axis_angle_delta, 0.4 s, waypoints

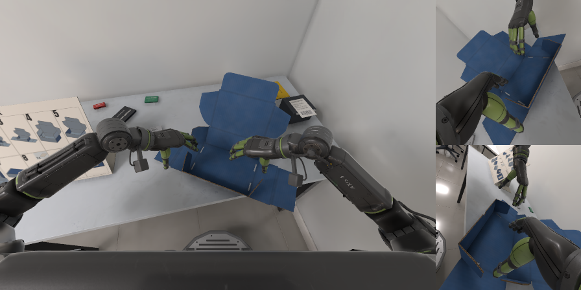R 365 -101 917, 8 14 -99, 37 92 16, 96, tips 15 -12 123, 21 106 124, 4 106 125, -12 106 122, -28 105 102. L 388 126 923, 1 -13 -99, -56 82 -11, 96, tips 15 12 123, 21 -104 125, 4 -106 126, -12 -107 121, -28 -103 103. Base. Head 0 55. Camera 94 1 1417, 57 0 -82, 0 -100 0

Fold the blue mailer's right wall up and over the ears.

right position: -4.3 -6.7 0.2; rotation: 0.93 0.30 0.23 12.6; thumb: 0.0 0.0 0.0; index: 0.0 0.0 0.0; ring: 0.0 0.0 0.0; little: 0.0 0.0 0.0
left position: -2.6 -3.4 0.5; rotation: 0.35 0.31 0.88 17.2; thumb: 0.1 0.0 0.0; index: 0.0 -0.2 0.0; middle: 0.0 0.0 0.0; ring: 0.0 0.0 0.0; little: 0.0 -0.2 -0.1
base: -0.1 -0.1 0.0
